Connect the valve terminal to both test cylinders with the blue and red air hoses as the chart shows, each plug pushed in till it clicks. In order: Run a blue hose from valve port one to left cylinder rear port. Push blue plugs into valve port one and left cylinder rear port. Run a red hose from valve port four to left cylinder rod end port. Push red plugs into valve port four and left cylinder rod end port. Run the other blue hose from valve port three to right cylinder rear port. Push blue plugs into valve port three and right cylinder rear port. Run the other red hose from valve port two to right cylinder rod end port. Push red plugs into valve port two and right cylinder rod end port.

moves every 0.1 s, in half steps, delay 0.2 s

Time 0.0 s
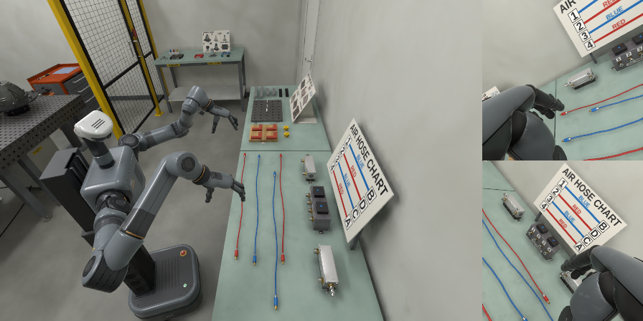C539 R471657392500600500598500522096t517487622i529606624m506607625r482607621e393652328 L465660511500600502403501477096t517513622i529394623m506393625r482393621e395677546

hold
B505500506
B516500521
R505502503 L503502503 B530501540
B540502554
L511508513 B544502559
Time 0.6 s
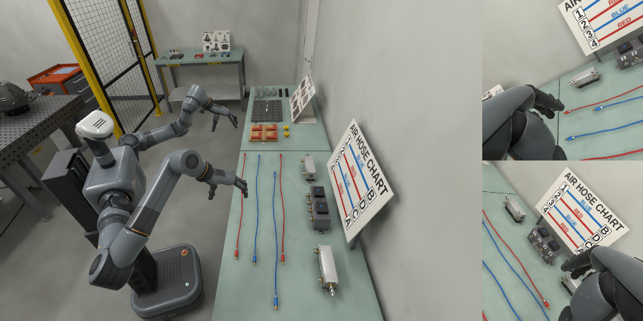C539 R475657397501600500597499526096t517487622i529606624m506607625r482607621e399652330 L465659515501600503403502474096t517513622i529394623m506393625r482393621e395677548

R504502509 B541502553
B532501541
B517501521
R488494489 L490492489 B508500500
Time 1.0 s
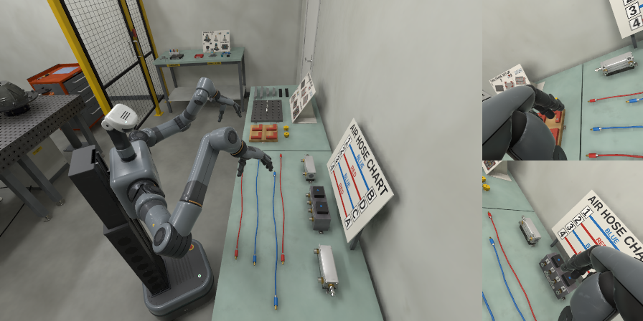C539 R500658430499600499591501542096t517487622i529606623m506607625r482607621e433652348 L470660544499600502409500458096t517513622i529394623m506393625r482393621e394677563

R491494486 L493494486 B509500483
L500498492 B517500469
L510504500 B526499457
R513508505 B534499445
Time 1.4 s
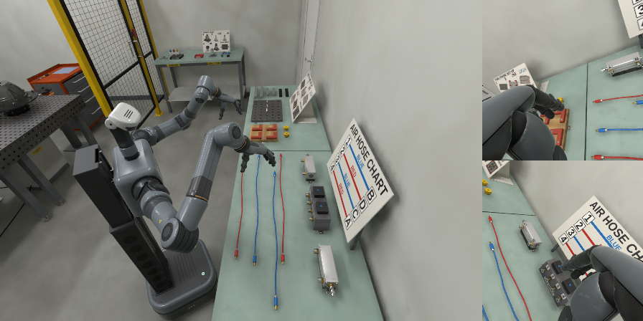C539 R502657430501600500591500541096t517487622i529606623m506607625r482607621e441652352 L472659544500600502409501459096t517513622i529394623m506393625r482393621e396677566

R508506500 L510504500 B539498437
B543497431
B546497425
L501500494 B547497426
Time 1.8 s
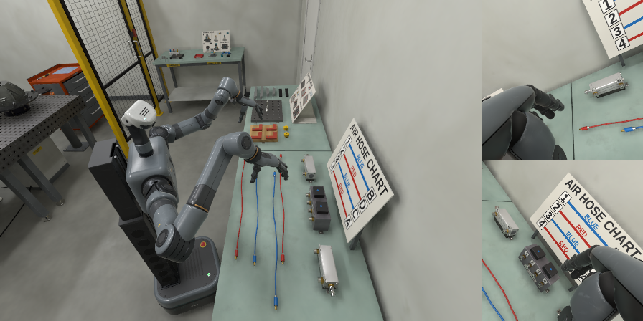C539 R512658411500600499597501525096t517487622i529606623m506607625r482607621e437652345 L503660529500600502403501474096t517513622i529394623m506393625r482393621e426677564

B546497428
B543497431
B538498439
R492496498 B533498449
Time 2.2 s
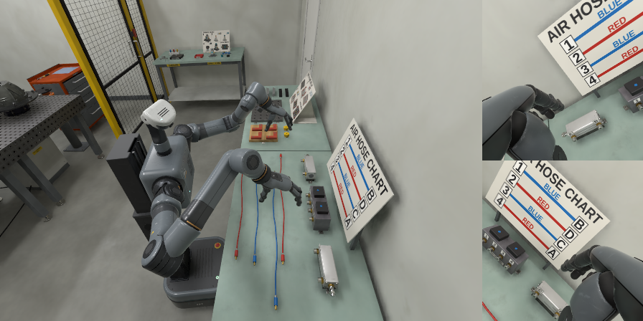C539 R519658384499600500600501503096t517487622i529606623m506607625r482607621e430651336 L536660501500600502400500497096t517513622i529394623m506393625r482393621e469677551

L493496502 B525499461
R497496503 B517499475
B508499490
R496496507 L494498507
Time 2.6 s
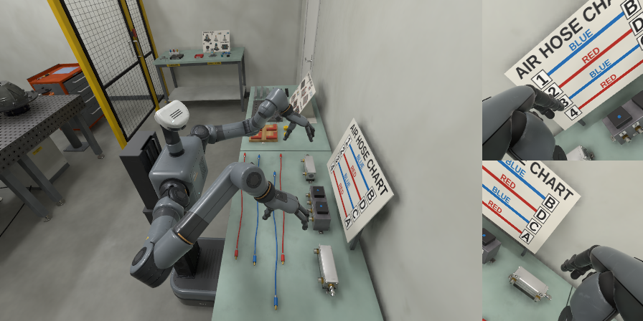C539 R520658365499600500599501489096t517487622i529606623m506607625r482607621e424651331 L554660479501600502401500511096t517513622i529394623m506393625r482393621e498677537

R495498505
hold
hold
hold
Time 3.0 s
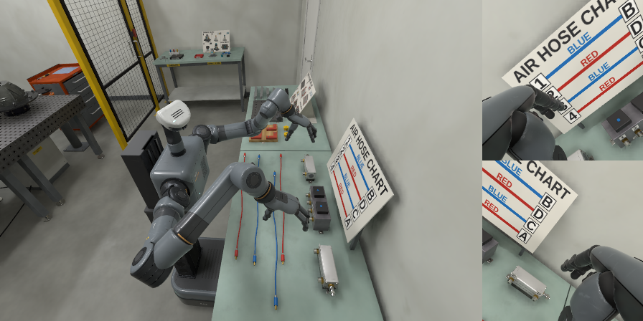C539 R520657365500600500599500488096t517487622i529606623m506607625r482607621e425652330 L554659478501600502401501512096t517513622i529394623m506393625r482393621e501677535

R502498500 L502498500 B500500500
R498488501e500490500 L498490501e500490500
R498476501e498476500 L498476501e500478500
R498466500e498462500 L498464500e500466500
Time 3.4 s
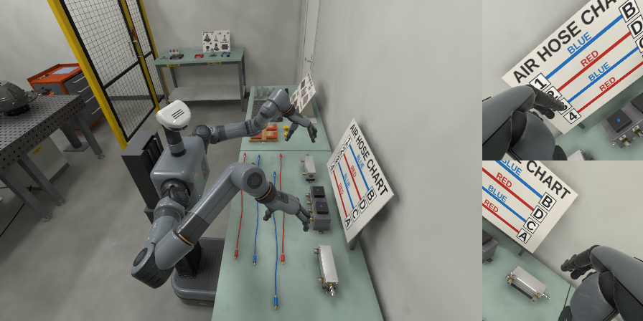C539 R520657365500600500599500488096t517487622i529606623m506607625r482607621e425652330 L554659478501600502401501512096t517513622i529394623m506393625r482393621e501677535

R500456500e500456500 L500456500e500456500
R500446500e506456499 L500446500e502448499
R500444500e508458500 L500446500e503448497
R500452500e504458501 L500452500e500454498
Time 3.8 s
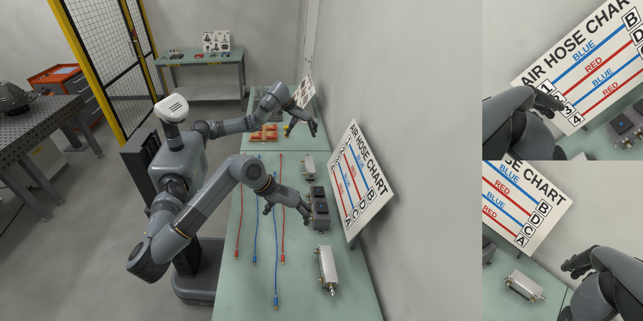C539 R520649365500600500599500488096t517487622i529606623m506607625r482607621e425645330 L554651478501600502401501512096t517513622i529394623m506393625r482393621e501670535

R500458500e502460500 L500458500e500458500
R500462500e500460500 L500462500e500462502
R500460500e498460500 L500462500e500462500
R500460502e500460500 L500460500e500460500
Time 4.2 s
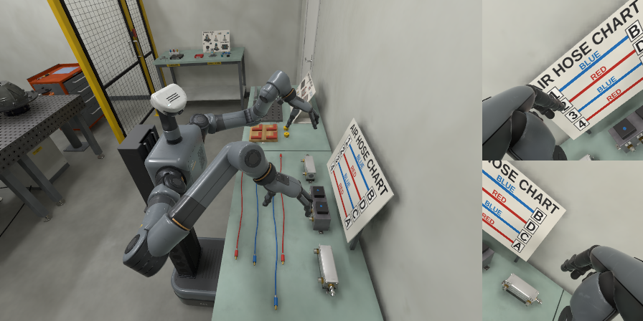C539 R520638365500600500599500488096t517487622i529606623m506607625r482607621e427636330 L554640478501600502401501512096t517513622i529394623m506393625r482393621e501660535

R500460502e500460500 L498460500e500460500
R500460500e498460500 L498460501e500460500
R500460500e500460500 L500462502e500462500
R500460500e498460500 L500462500e500460500
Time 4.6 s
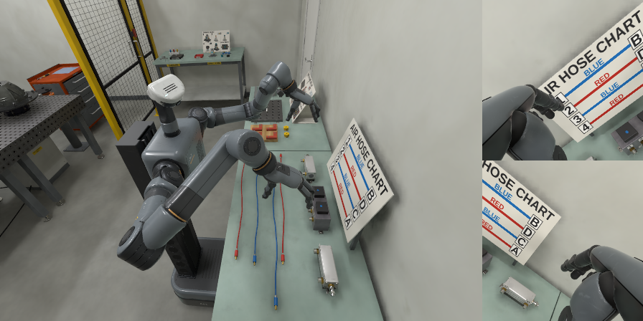C539 R520630365500600500599500488096t517487622i529606623m506607625r482607621e427627330 L554632478501600502401501512096t517513622i529394623m506393625r482393621e501651535

R500460500e500460500 L500460500e500458500
R500462500e498460500 L500462500e500460500
R500470500e490458500 L500470500e497468503
R500484500e490470500 L500484500e497482503
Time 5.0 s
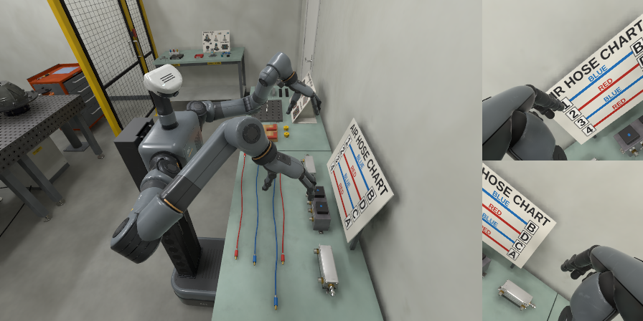C539 R520621365500600500599500488096t517487622i529606623m506607625r482607621e426618330 L554623478501600502401501512096t517513622i529394623m506393625r482393621e501643535

Re494486501
hold
R500500500
hold
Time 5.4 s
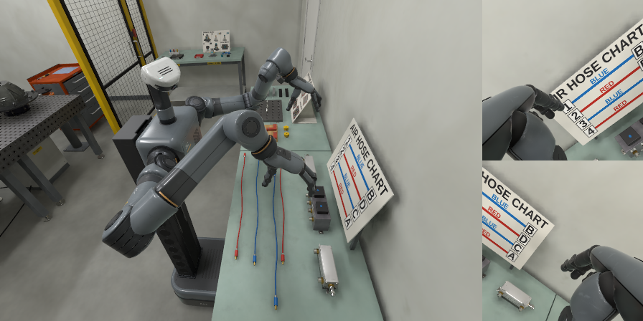C539 R520618365500600500599500488096t517487622i529606623m506607625r482607621e425612330 L554620478501600502401501512096t517513622i529394623m506393625r482393621e501638536

hold
hold
Lr501508501
Lr503537497
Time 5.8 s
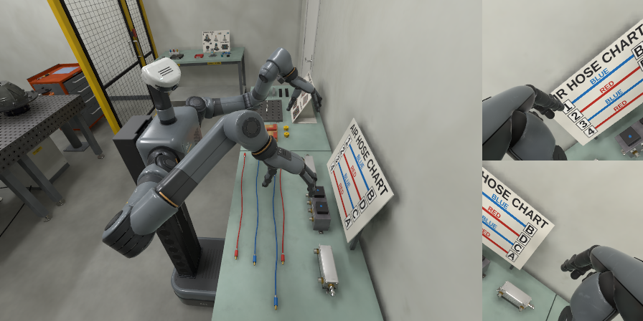C539 R520618365500600500599500488096t517487622i529606623m506607625r482607621e425612330 L554620478501600502401501512096t517513622i529394623m506393625r482393621e501638535

Lr505562472
Lr504556453
Lr502529451
hold
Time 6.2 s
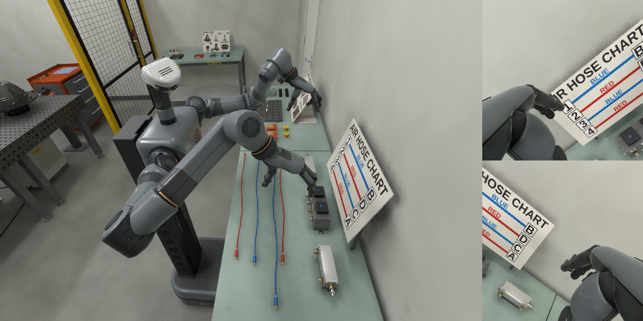C539 R520618365500600500599500488096t517487622i529606623m506607625r482607621e425612330 L554620478501600502401501512096t517513622i529394623m506393625r486445607e501638535

Lr500500490
Lr500500497
hold
Rr501492501
Rr503463497
Rr505438472
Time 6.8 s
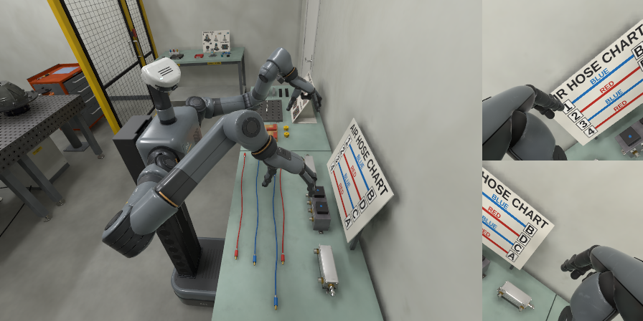C539 R520618365500600500599500488096t517487622i529606623m506607625r482607621e425612330 L554620478501600502401501512096t517513622i529394623m506393625r487460568e501638535

Rr504446451
Rr502471455
Rr500493475
hold
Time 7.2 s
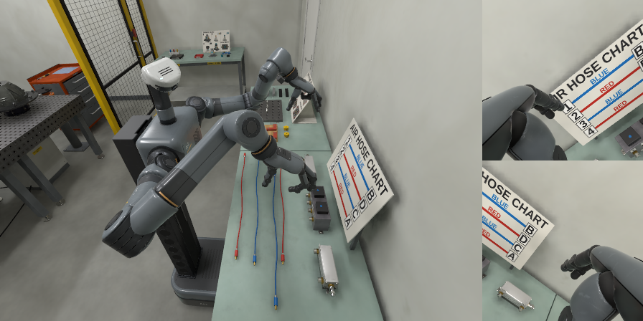C539 R520618365500600500599500488096t517487622i529606623m506607625r487546596e425612330 L554620478501600502401501512096t517513622i529394623m506393625r487460567e501638535

Rr500500494
R500502500
R506510499500498500500e509512498
R517524496500496500500e515524495
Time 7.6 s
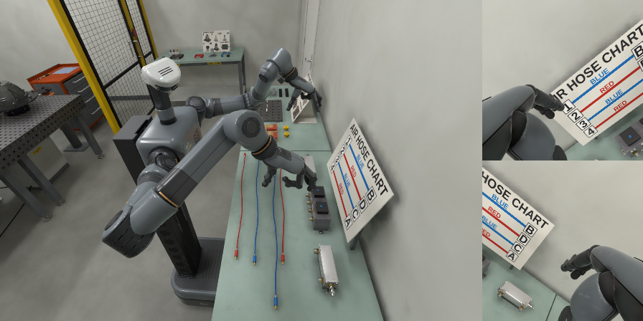C539 R520618365500600500599500488096t517487622i529606623m506607625r487540570e425612330 L554620478501600502401501512096t517513622i529394623m506393625r487460567e501638535

R530546493502492500500e522536495
R542566489502490499500e522552493
R547588484503490497500e520572493
R547606483505490497500e518586494
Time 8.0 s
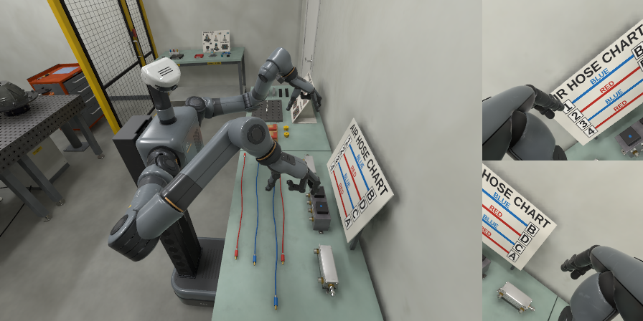C539 R524623364500600500600500491096t517487622i529606623m506607625r487540567e428617329 L554620478501600502401501512096t517513622i529394623m506393625r487460567e501638535

R542626477505490497500e510598500 L498500500
R533642473505492497500e500616508
R522654468505496495500e484624517
R507662463e463620524
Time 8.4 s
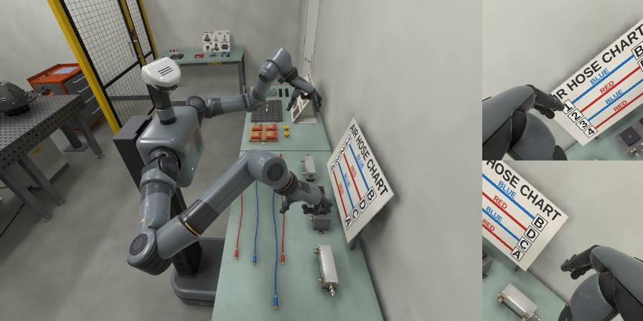C539 R534646360501600503600499499096t517487622i529606623m506607625r487540567e431635329 L554620478501600502401501512096t517513622i529394623m506393625r487460567e501638535

R487670460501502496500e449618533
R469670458500504498500e436612542
R451664457498508500500e428600551
R440652459496510501500e423584556
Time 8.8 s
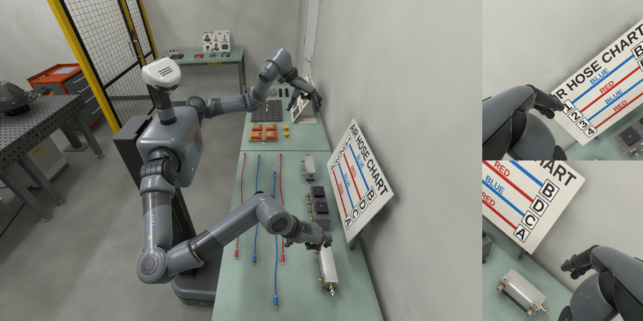C539 R536681353504600507600496501096t517487622i529606623m506607625r487540567e425661334 L554620478501600502401501512096t517513622i529394623m506393625r487460567e501638535

R433636463493510502500e427568557
R431614471493510504500e434550554
R436592476492508506500e444536546
R446570483493506504500e456526537
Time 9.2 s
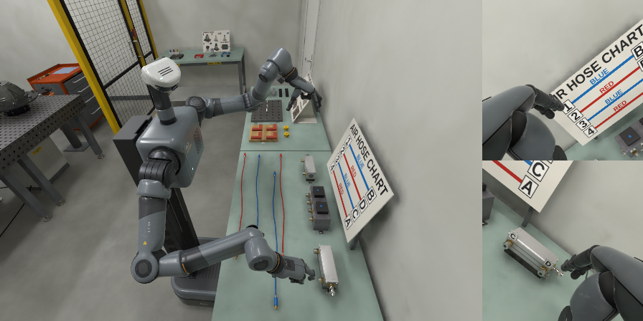C539 R523714343503600504600497494096t517487622i529606623m506607625r487540567e409679345 L554620478501600502401501512096t517513622i529394623m506393625r487460567e501638535

R464544489495504503500e470516524
R481522493e485506513
hold
hold
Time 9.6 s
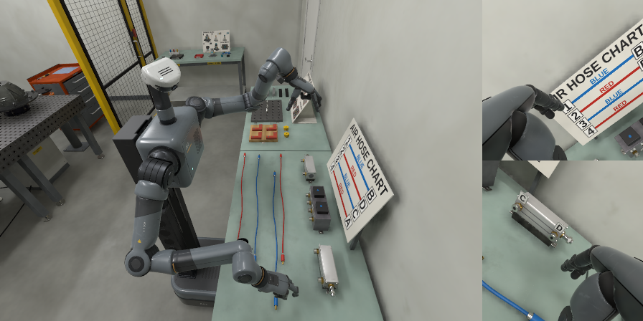C539 R512730339501600500599499489096t517487622i529606623m506607625r487540567e399685354 L554620478501600502401501512096t517513622i529394623m506393625r487460567e501638535

R500500502
hold
hold
Rt500502501i500498501m500498500 L493536511t500498501i500502501m500502500e482504539
Rt500505502r500500499 L489576520t500495502r500500499e461510579
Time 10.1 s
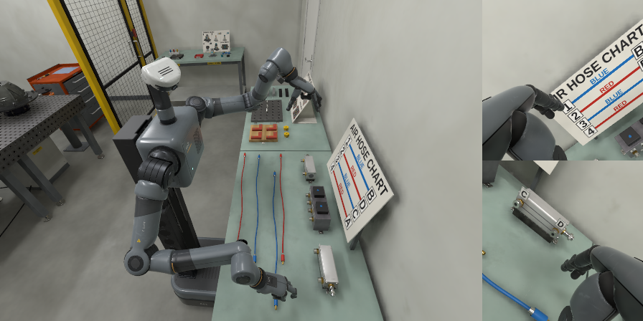C539 R511731339500600500599500489096t517487622i529606623m506607625r487540567e398686354 L554620478501600502401501512096t517513622i529394623m506393625r487460567e501638535

Rt500518504i499491503m500491501r500500498 L484606531t500482504i499508502m500509501r500500498e441508601
R500498502t500503501i500497501m500496500r500501500 L481618537t500497501i500503501m500504500r500499500e432512597
Rt500503500i499495500m500492500r500500501 L477626536t500497500i499506500m500508500e429526582
R500504500t500500498i500495499m500494499r500500501 L474626531t500500499i499506500m500506500r500500501e432546562
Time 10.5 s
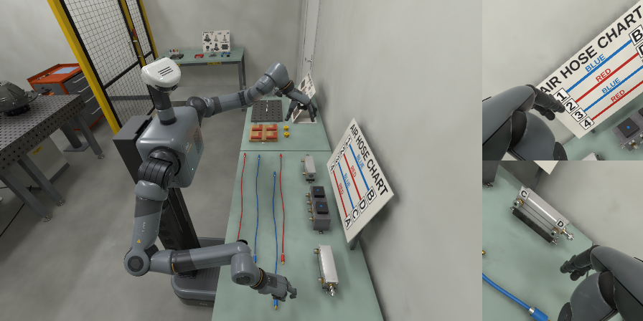C539 R511731339500600500599500489088t517496624i529601625m506602625r487540566e398686354 L552637483501600502401501512088t517504624i529399625m506398625r487460566e493639549

Rt500507499i499491499m500490500 L474622531t500493499i499510500m500510500e433548550
R500504500t500507501i500498500m500496500r500500499 L476620533t500491500i499510500m500511500e432540545
R500504500t501523500i499490501m500488499r500500497 L475620537t500490500i499510500m500511500
R498504500t500503500i500496500m500496500r500501500 L473618537t500490500i499509500m500506500
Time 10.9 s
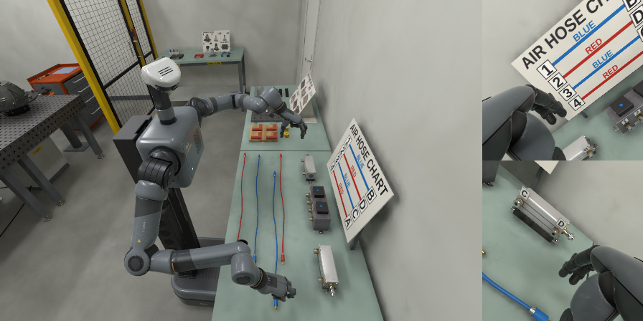C539 R511731339500600500599500489076t517500624i528593625m506593625r487540567e398686354 L547664490501600502401501512075t517499624i528408625m506407625r487460567e479647564

R498504500t500504499i499491499m500495500r500500501 L475616535t500491500i499508500m500505500
R500506498t499498499i499492499m500495500 L479614536t500491500i500504500m500505500
R500508498t500505499i499491499m500495500 L481612537t500493500i500504500m500505500
R502508500i499495500m500493500 L480612534t500496500i500505500m500507500
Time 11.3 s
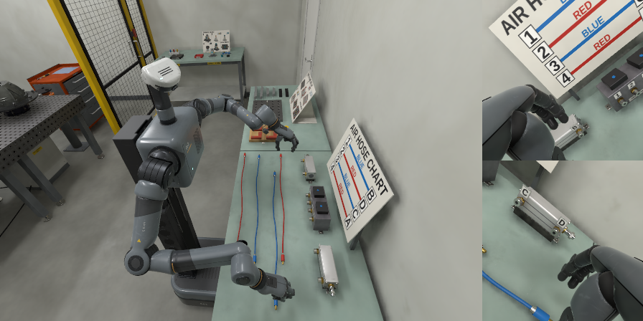C539 R511732339500600500599500489060t517509624i527585625m506586624r487541566e398686354 L541690498501600502401501512054t517488624i527419625m506417625r487460567e464654572

R501510502t500504500i500495500 L478610534t500497500e453520509
R500510500t500506500i500495500m500493500 L478606534t500497500i499506500m500506500e457518506
R498514500t500504500 L478598534t500496500i499507500m500506500
R498516500t500504500i500496500m500495500 L476592533t500496500i499507500m500506500
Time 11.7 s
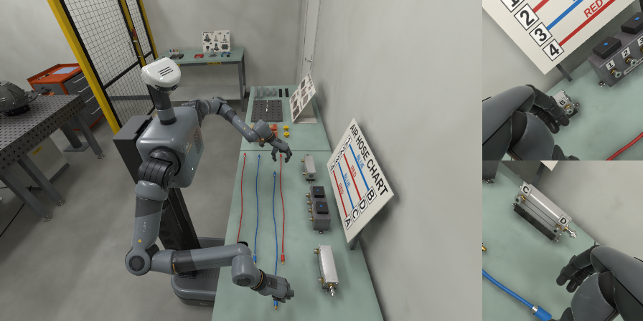C539 R511734339500600500599500489047t517514623i526577624m506579624r487540567e398686355 L537714505501600502401501512042t517483624i526424625m506424625r487460567e453659575

R500518500t500503500i500496500m500495500 L478580534t500495499i499506499m500506499
R500518500t500504500 L482572533t500495499m500505499
R500518502t500504500i500497500m500496500 L485558527t500495500m500503500
R500518500t500504500 L489540522
